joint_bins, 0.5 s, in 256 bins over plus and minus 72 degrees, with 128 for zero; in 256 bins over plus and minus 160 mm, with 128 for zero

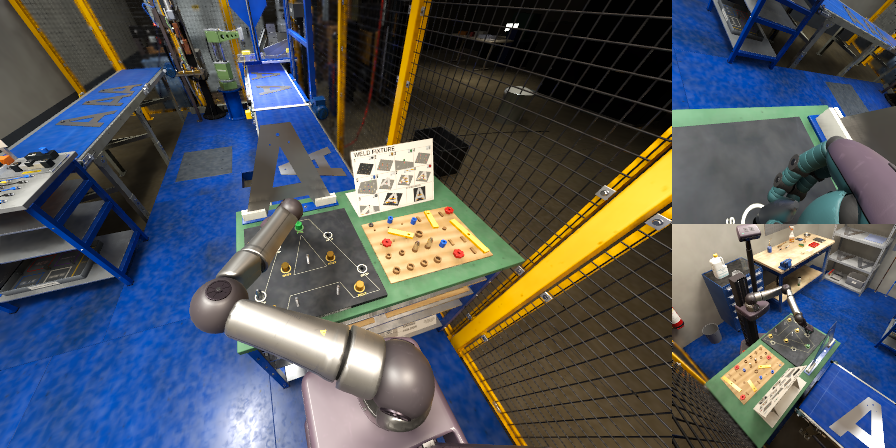R joints -56 80 -78 87 -63 -69 99, 632 202 71, 0 0 -100, 76 65 0, 11, tips 15 34 123, 24 61 125, 7 60 125, -10 43 56, -22 42 51. Torso joints 721. Base. Camera 20 132 757, 66 -20 -72, -29 -96 0

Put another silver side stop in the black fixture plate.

129 130 130 127 130 129 126 0 128 128 128 128 128 128 128 128 128 128 128 128 128 128 128 128 128 128 128
